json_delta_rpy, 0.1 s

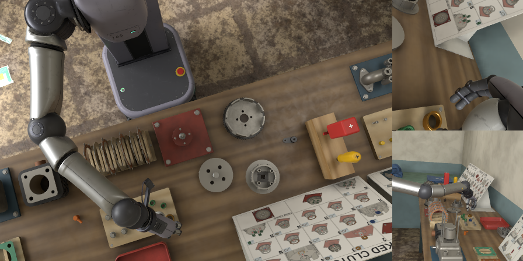R 661 -52 74, 1 0 -100, 78 63 1, 38, tips 13 14 104, 20 65 105, 5 65 105, -9 34 56. Base. Camera 547 70 1122, -11 4 -99, 31 95 0

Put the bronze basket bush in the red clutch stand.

{"arm": {"position": {"x": 0.8, "y": -0.7, "z": -13.2}, "grip": 0.48}}
